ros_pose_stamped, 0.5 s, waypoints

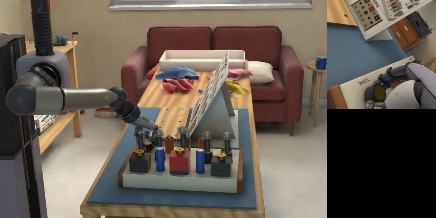R 442 -200 73, -3 3 -100, 94 34 -2, 24, tips 12 21 104, 20 58 105, 5 58 105, -8 36 46. Base. Camera 707 -1753 718, -13 94 -31, 99 12 -3
pose: {position: {x: 0.4421, y: -0.1997, z: 0.0728}, orientation: {x: -0.573, y: -0.820, z: -0.004, w: 0.020}}
gripper: {position: 0.0243}
thumb: {thumb_x: 0.0125, thumb_y: 0.0213, thumb_z: 0.1039}
index: {index_x: 0.0202, index_y: 0.0581, index_z: 0.1053}
middle: {middle_x: 0.0050, middle_y: 0.0581, middle_z: 0.1049}
ring: {ring_x: -0.0083, ring_y: 0.0364, ring_z: 0.0464}
base: {forward: 0.0000, left: 0.0000, turn_left: 0.000}

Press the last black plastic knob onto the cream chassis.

pose: {position: {x: 0.4414, y: -0.1994, z: 0.0613}, orientation: {x: -0.573, y: -0.820, z: -0.004, w: 0.020}}
gripper: {position: 0.0091}
thumb: {thumb_x: 0.0144, thumb_y: 0.0393, thumb_z: 0.0979}
index: {index_x: 0.0182, index_y: 0.0481, index_z: 0.1023}
middle: {middle_x: 0.0050, middle_y: 0.0501, middle_z: 0.1019}
ring: {ring_x: -0.0083, ring_y: 0.0347, ring_z: 0.0480}
base: {forward: 0.0001, left: -0.0002, turn_left: 0.000}
